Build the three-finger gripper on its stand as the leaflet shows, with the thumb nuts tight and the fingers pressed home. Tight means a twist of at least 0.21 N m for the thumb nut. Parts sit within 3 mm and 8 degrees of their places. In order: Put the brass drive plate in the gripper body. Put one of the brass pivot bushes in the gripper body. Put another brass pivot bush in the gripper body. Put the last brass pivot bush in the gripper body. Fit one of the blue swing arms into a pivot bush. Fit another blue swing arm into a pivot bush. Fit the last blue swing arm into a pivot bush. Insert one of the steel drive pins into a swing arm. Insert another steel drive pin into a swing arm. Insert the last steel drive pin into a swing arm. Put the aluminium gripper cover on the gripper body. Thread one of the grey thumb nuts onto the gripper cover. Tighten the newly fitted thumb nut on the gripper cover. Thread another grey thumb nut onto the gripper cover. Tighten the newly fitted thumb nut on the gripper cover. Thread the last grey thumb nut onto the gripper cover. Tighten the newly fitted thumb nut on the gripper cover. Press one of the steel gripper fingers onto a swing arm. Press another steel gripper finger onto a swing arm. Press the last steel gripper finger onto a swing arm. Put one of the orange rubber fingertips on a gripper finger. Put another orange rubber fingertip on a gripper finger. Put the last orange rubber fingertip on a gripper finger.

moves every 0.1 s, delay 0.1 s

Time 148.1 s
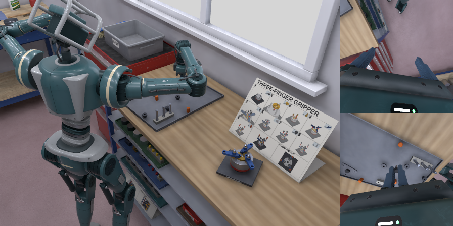C537 R514718599501600500474500404011e523674525 L360690632500600500400500494110e289655621

R523497458499501500500
R522497458
R522498458500501500500
R522497459500502500500
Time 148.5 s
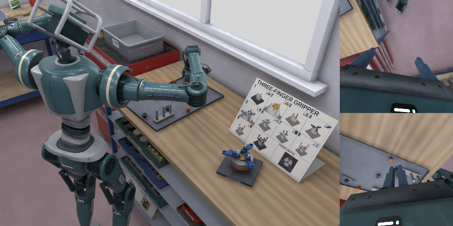C537 R524716580501600499472500404011e521673506 L360690632500600500400500494110e289655621

R522496459
R522495459499501500500e487502468
R521495459
R521496458500501500500
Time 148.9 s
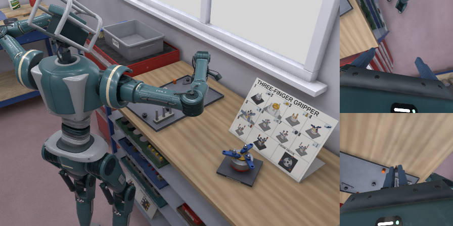C537 R534715561501600499470500404011e516672489 L360690632500600500400500494110e289656621

R521497457e483501471
R521498456499502500500
R520498456
R519498457500501499500e483501478
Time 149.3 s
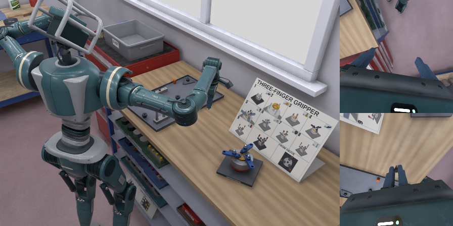C537 R543713542501600499469500405011e508673477 L360690631500600500400500494110e289657621

R519498457500501499500
R519497457
R519497457499501500500
R521498457500502500500e489491489
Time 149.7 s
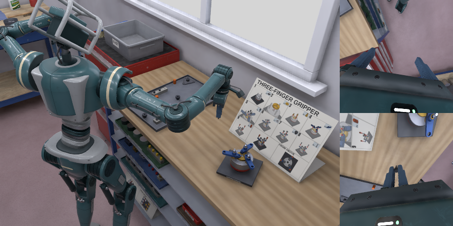C537 R551712523501600499468500405011e501672468 L360690632500600500400500494110e289657621

R522498457
R521497456
R519498456499501500500
R518503459
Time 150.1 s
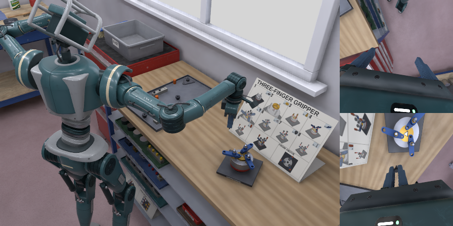C537 R560711503501600500466500406011e497669464 L360690632500600500400500494110e289655621

R517511462500501499500e498503498
R512523473
R507532485
R503531494
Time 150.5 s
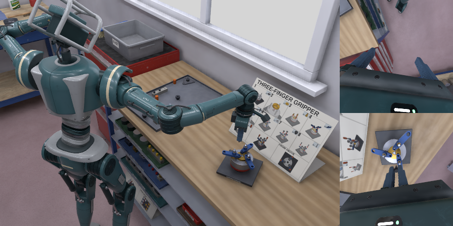C537 R567716487501600500465500406011e496670463 L360690631500600500400500494110e289656621

R501524498
R500516500e500506500
R500509501
R500503501
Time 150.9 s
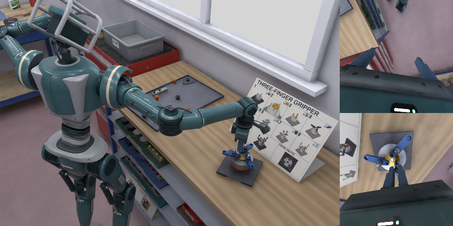C537 R568728485501600499465500406011e496673463 L360690632500600500400500494110e289656621

hold
hold
hold
R501500500
R501500499
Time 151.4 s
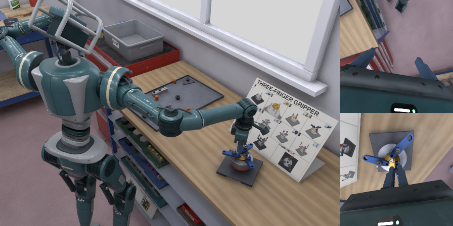C537 R568728485501600499465500406011e496673463 L360690632500600500400500494110e289657621

R502500499
R502501499
R501502500
R500503500
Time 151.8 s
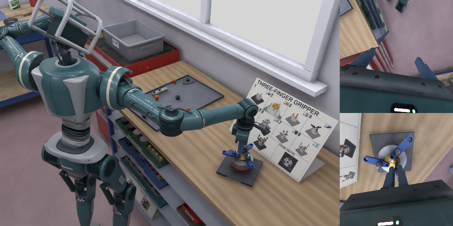C537 R569729485501600499465500406011e496673464 L360690632500600500400500494110e289657621

R500503500
R500503500
R500503500
R500502500
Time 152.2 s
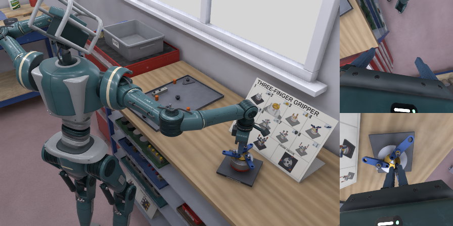C537 R569730485501600499465500406011e496673464 L360690632500600500400500494110e289657621

R500501500
R500502500
hold
R501502500
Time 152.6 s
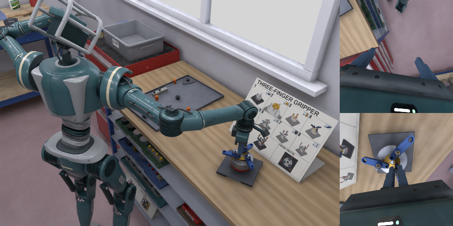C537 R568731485501600499465500406011e496673464 L360690632500600500400500494110e289657621

hold
R501503500
R501504499
R501506499
R501507500
R501504500
